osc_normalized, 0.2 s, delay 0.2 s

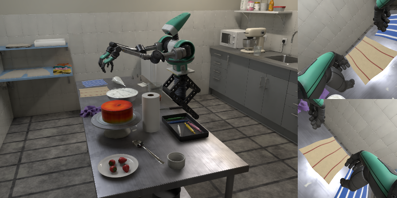R 727 -82 1049, 0 0 -100, 97 25 0, 38, tips 15 20 124, 21 73 125, 4 74 125, -12 74 122, -28 76 109. L 735 118 1051, 0 0 -100, -97 26 0, 38, tips 15 -20 124, 21 -73 125, 4 -74 125, -12 -74 122, -28 -76 109. Base. Camera 1130 2364 1594, -31 -89 -34, -94 33 -1

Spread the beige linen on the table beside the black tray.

[0.002, 0.002, -0.168, 0.001, 0.007, -0.005, 0.21, 0.000, 0.000, 0.000, 0.000, 0.000, 0.000, 0.000, 0.000, 0.000, 0.000, 0.000, 0.000, 0.000, 0.000, 0.000, 0.002, 0.000, -0.164, 0.002, 0.011, 0.001, 0.21, 0.000, 0.000, 0.000, 0.000, 0.000, 0.000, 0.000, 0.000, 0.000, 0.000, 0.000, 0.000, 0.000, 0.000, 0.000, 0.000, 0.000, 0.000]
